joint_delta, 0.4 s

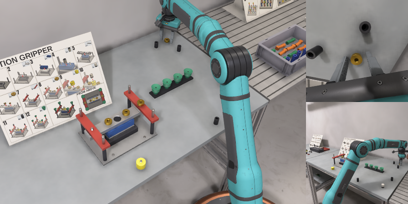R joints 17 29 70 0 81 44, 902 -257 17, 0 0 -100, 88 48 0, 44. Base. Camera -172 697 1031, 54 -45 -72, -60 -80 4

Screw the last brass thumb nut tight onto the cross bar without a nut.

R500500500500501499471
